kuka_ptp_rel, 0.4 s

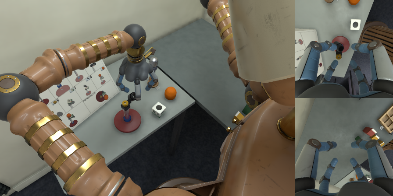R joints 30 100 87 117 80 88 -39, 120 -761 267, 0 0 -100, 31 95 0, 70, tips 0 -45 179, 45 0 179, 0 45 179, -45 0 179. L joints 9 105 -98 105 -77 79 -39, 534 -147 238, 0 0 -100, -67 -74 0, 70, tips 0 46 178, 44 0 178, 0 -43 178, -44 0 178. Torso joints 305. Camera 103 276 973, 39 -45 -80, -75 -66 0

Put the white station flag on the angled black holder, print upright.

R: PTP_REL {A1 -0.03, A2 0.02, A3 -0.03, A4 0.08, A5 -0.01, A6 0.00, A7 -0.05}
R: GRIP(70.0)
L: PTP_REL {A1 -8.02, A2 -1.33, A3 -3.51, A4 -1.94, A5 -1.53, A6 -2.77, A7 21.71}
L: GRIP(76.0)
L: SET_thumb({thumb_x 0.0, thumb_y 2.0, thumb_z 1.7})
L: SET_index({index_x 5.3, index_y 0.0, index_z 2.1})
L: SET_middle({middle_x 0.0, middle_y -4.9, middle_z 2.1})
L: SET_ring({ring_x -4.0, ring_y 0.0, ring_z 2.1})
